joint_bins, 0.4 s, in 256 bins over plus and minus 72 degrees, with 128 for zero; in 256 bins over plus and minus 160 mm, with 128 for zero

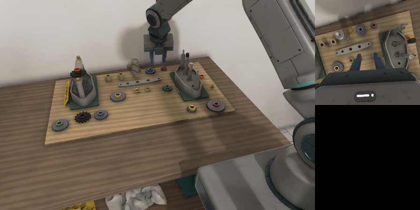R joints -19 42 0 86 -19 36 -135, 685 178 149, 34 -7 -94, -19 -98 0, 37. Torso joints 555. Base. Camera -132 403 613, 74 -20 -64, -27 -96 -1

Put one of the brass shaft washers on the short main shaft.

122 146 135 111 129 135 129 86 128 128 128 128
